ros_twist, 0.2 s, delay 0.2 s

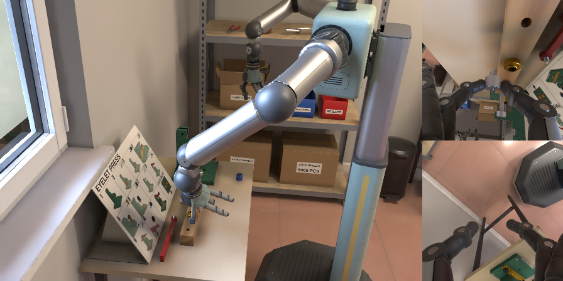R 430 -248 204, 0 0 -100, -90 44 0, 39, tips 0 -29 145, 23 102 129, 0 27 147, -23 102 129. L 383 464 98, 8 -58 -81, 98 20 -5, 18, tips 0 19 145, 23 -89 140, 0 -17 146, -23 -103 128. Base. Camera -59 1522 944, 32 -83 -47, -93 -37 1

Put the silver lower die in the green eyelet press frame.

right_twist: {linear: {x: 0.000, y: 0.000, z: 0.000}, angular: {x: 0.00, y: 0.00, z: 0.00}}
right_gripper: {position: 0.039}
right_thumb: {thumb_x: 0.000, thumb_y: 0.000, thumb_z: 0.000}
right_index: {index_x: 0.000, index_y: 0.000, index_z: 0.000}
right_middle: {middle_x: 0.000, middle_y: 0.000, middle_z: 0.000}
right_ring: {ring_x: 0.000, ring_y: 0.000, ring_z: 0.000}
left_twist: {linear: {x: -0.034, y: -0.231, z: 0.028}, angular: {x: 0.18, y: 0.04, z: 0.80}}
left_gripper: {position: 0.003}
left_thumb: {thumb_x: 0.000, thumb_y: 0.000, thumb_z: 0.000}
left_index: {index_x: 0.000, index_y: 0.000, index_z: 0.000}
left_middle: {middle_x: 0.000, middle_y: 0.000, middle_z: 0.000}
left_ring: {ring_x: 0.000, ring_y: 0.000, ring_z: 0.000}
cmd_vel: {linear: {x: 0.000, y: 0.000}, angular: {z: 0.00}}
